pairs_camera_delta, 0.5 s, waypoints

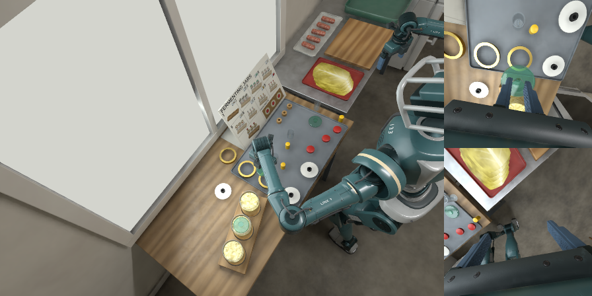R 769 -399 1361, 16 47 87, 87 -48 10, 110. L 185 87 1320, 17 47 87, 75 51 -42, 23. Base. Camera 1400, -16 -47 -87

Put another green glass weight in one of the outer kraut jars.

R: position x=+0 y=+0 z=+0 | L: position x=-72 y=+113 z=-52 rotation rx=-0.2 ry=-0.1 rz=+0.0 grip=-8 | base forward=+0 left=+0 turn_left=+0.0
